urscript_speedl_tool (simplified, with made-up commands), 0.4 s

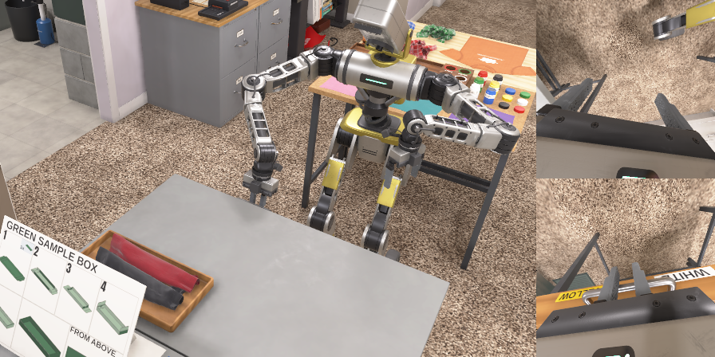R 19 1200 1454, -9 98 -15, 87 1 -49, 24. L 476 1026 1418, 0 100 0, 83 0 56, 110. Base. Camera 1952, 3 59 80, 100 -5 0

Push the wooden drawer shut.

right: speedl(in_tool([-0.024, -0.001, 0.004, 0.00, 0.00, 0.00]), a=5)
right: rq_move(200)
left: speedl(in_tool([0.000, 0.000, 0.000, 0.00, 0.00, 0.00]), a=5)
left: rq_move(1)
set_base([0.000, 0.000, 0.000])
